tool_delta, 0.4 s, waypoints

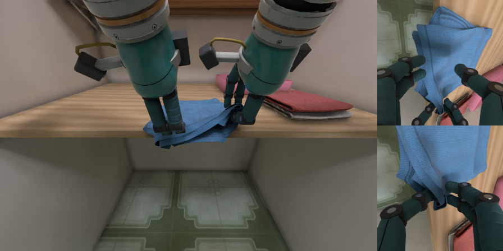R 97 96 254, 0 82 58, 1 -58 82, 15, tips 0 -17 146, 12 15 146, -12 16 147. L -28 91 231, 12 80 59, -8 -58 81, 42, tips 0 30 145, 12 -29 146, -12 -29 146. Base. Head 2 28. Camera 951, 0 47 88, 100 0 0

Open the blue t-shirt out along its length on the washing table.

R499508491498500500499t500500501i500500500m500501500 L500500500500500500499t500500500i500500500m500500500 B500500500 E500500
